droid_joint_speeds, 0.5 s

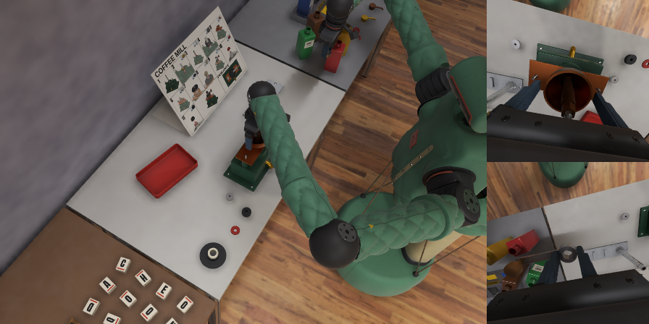R joints 116 67 -84 130 -62 106 -91, 509 -303 242, 0 0 -100, 38 93 0, 34. L joints 121 34 -107 106 114 -84 44, 715 69 175, 0 0 -100, 38 93 0, 100. Torso joints 480. Camera 691 897 1384, 4 -51 -86, -99 -15 4

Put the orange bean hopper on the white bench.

[0.00, 0.00, 0.00, 0.00, 0.00, 0.00, 0.00, 1.00, 0.01, -0.01, -0.03, 0.00, 0.01, 0.02, -0.01, 0.45, 0.001]
